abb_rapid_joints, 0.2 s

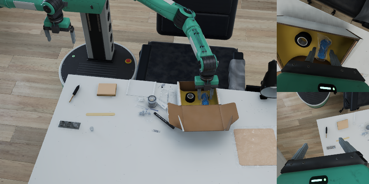R joints 110 9 -85 78 -72 102 -108, 576 49 335, 0 0 -100, 0 100 0, 110. L joints 53 65 -37 54 69 -85 -9, 605 755 46, 18 3 -98, -17 98 0, 48. Torso joints 505. Camera 1870 673 1585, -63 -13 -77, -16 99 -4
T_ROB_R: MoveAbsJ [110.2,8.8,-84.7,78.2,-71.9,101.8,-107.8], vmax, fine, tool0;
T_ROB_R: g_MoveTo 110.0;
T_ROB_L: MoveAbsJ [52.6,65.2,-37.4,54.3,68.9,-84.8,-8.9], vmax, fine, tool0;
T_ROB_L: g_MoveTo 47.8;
Set_torso [504.9];

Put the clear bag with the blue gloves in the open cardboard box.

T_ROB_L: MoveAbsJ [56.7,65.8,-37.0,55.3,67.8,-89.5,-8.7], vmax, fine, tool0;
